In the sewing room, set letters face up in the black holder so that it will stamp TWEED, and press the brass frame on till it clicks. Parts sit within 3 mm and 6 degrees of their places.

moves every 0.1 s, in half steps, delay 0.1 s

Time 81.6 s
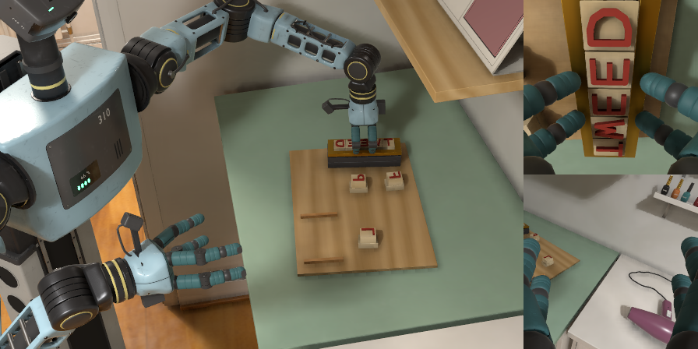C537 R464693463587507548548473417111t519434631i519566631m481566631r481434631e363743447 L533771625501600499506501600042t519529614i519471615m481471615r481529615e463693649

hold
hold
L498500500
L498504500
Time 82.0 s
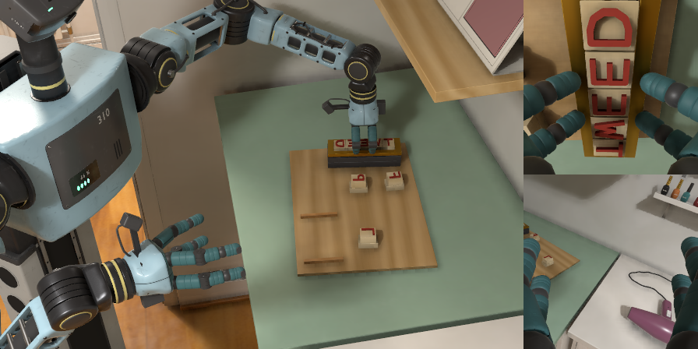C537 R464692463587507548548473416111t519434631i519566631m481566631r481434631e363743447 L533771625501600499506501600042t519529614i519471615m481471615r481529615e463695649

L498508500
L498508500
hold
L498508500
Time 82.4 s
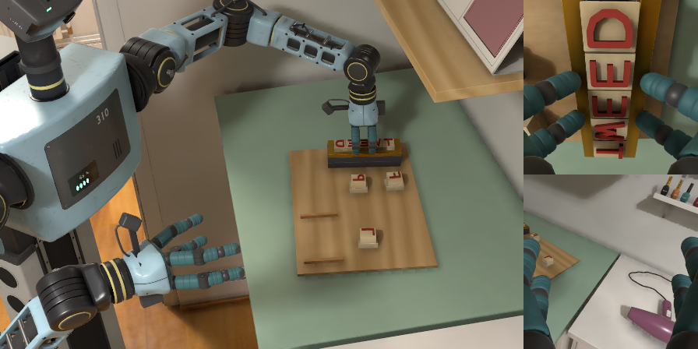C537 R463692463587507548548473416111t519434631i519566631m481566631r481434631e363743447 L533771625501600499506501600042t519529614i519471615m481471615r481529615e463696649

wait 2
L498502500
L498500500
L498498500
L500496500
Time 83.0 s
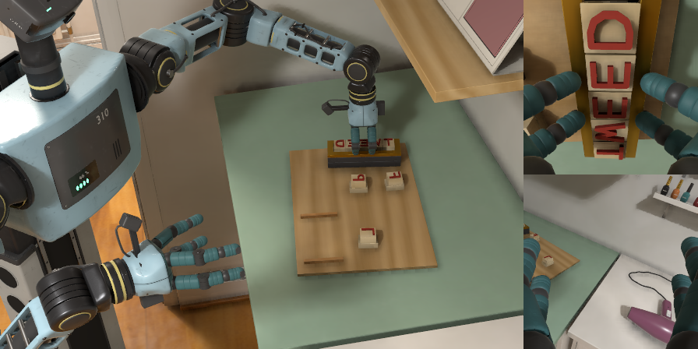C537 R464693463587507548548473416111t519434631i519566631m481566631r481434631e363743447 L533771625501600499506501600042t519529614i519471615m481471615r481529615e463696649

L500494500t500491497i500515493m500516493
hold
hold
hold
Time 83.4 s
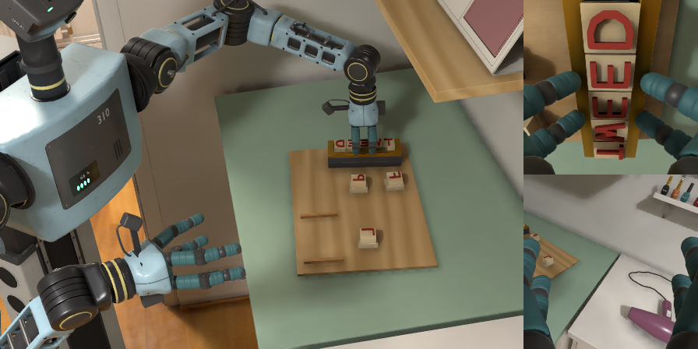C537 R464692463587507548548473416111t519434631i519566631m481566631r481434631e363743447 L533771625501600499506501600042t519529614i519471615m481471615r481529615e463695649

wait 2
L496496500t500496499i500508497m500508497r500493498
L496496500502500500500t500501500i500499500m500499500r500501500
L496494500t500504503i500496503m500496503r500504503
L496488500t500507506i500493506m500493506r500507506
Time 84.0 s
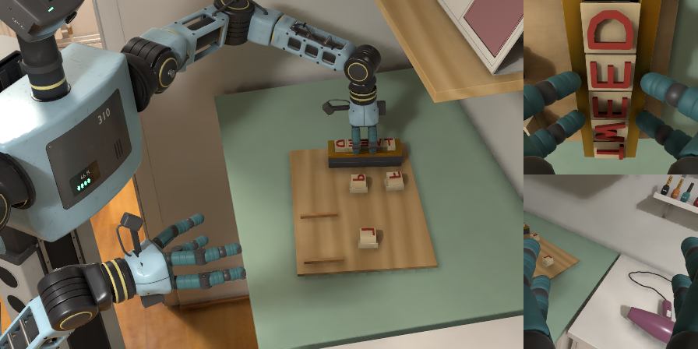C537 R464692463587507548548473416111t519434631i519566631m481566631r481434631e363743447 L534771625501600500506500600043t519529614i519471615m481471615r481529615e463695649

L496478500t500510512i500489514m500489514r500511514
L496464500t500508509i500493507m500493507r500508507
L496444498t500516510i500486509m500486509r500514509
L492428498t500523506i500475505m500475505r500525505
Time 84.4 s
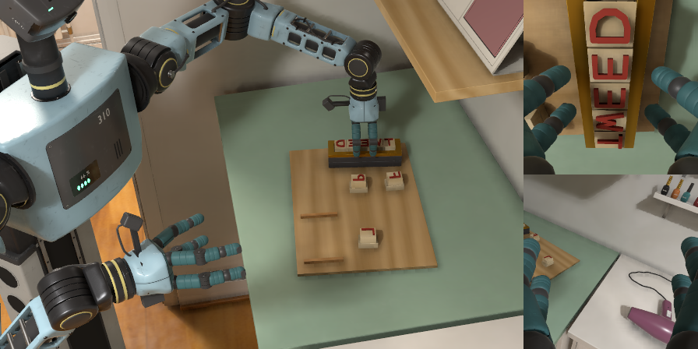C537 R464692463587507548548473416111t519434631i519566631m481566631r481434631e363743447 L534767625501600500506500600064t519541626i519460626m481460626r481540626e463692649

L486410496t500520504i500480505m500480505r500520505
L478400495i500485501m500484501r500515502
L470402495500500502500t500506500i500493500r500508500
L468414495i500496500
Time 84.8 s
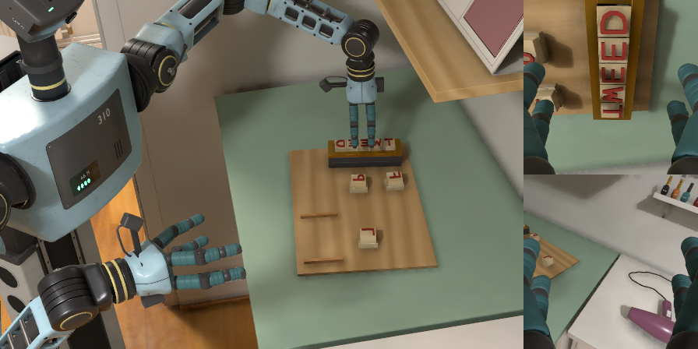C537 R464693463587507548548473416111t519434631i519566631m481566631r481434631e363743447 L532753625501600500506500600111t519564632i519437631m481436631r481563631e463676648

L472432495i500498500
L478448495
L486468498
hold
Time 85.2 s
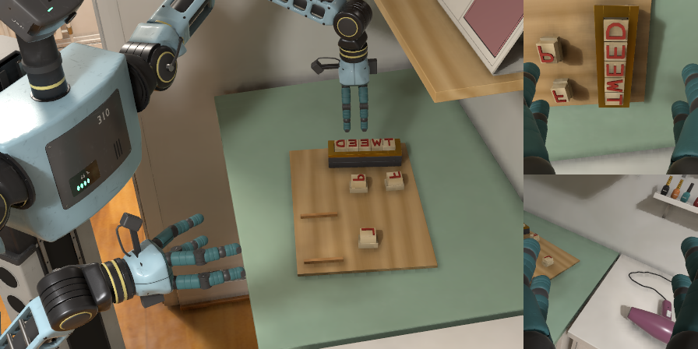C537 R464692463587507548548473416111t519434631i519566631m481566631r481434631e363743447 L528742624501600500506500600112t519566631i519434631m481434631r481566631e458666648

hold
L496498500
hold
hold
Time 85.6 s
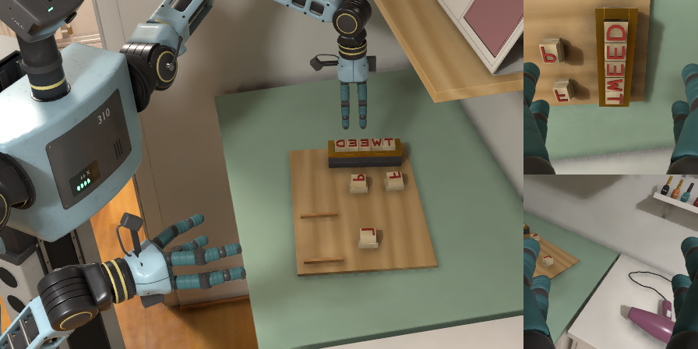C537 R464692463587507548548473416111t519434631i519566631m481566631r481434631e363743447 L527741624500600500506500600112t519566631i519434631m481434631r481566631e457665648

hold
hold
hold
hold
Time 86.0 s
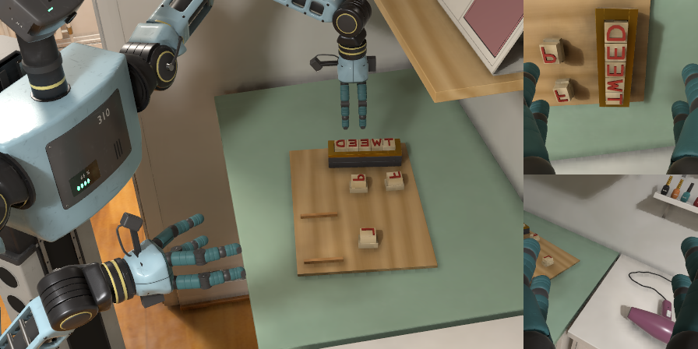C537 R464692463587507548548473416111t519434631i519566631m481566631r481434631e363743447 L527741624500600500506500600112t519566631i519434631m481434631r481566631e457665648

done
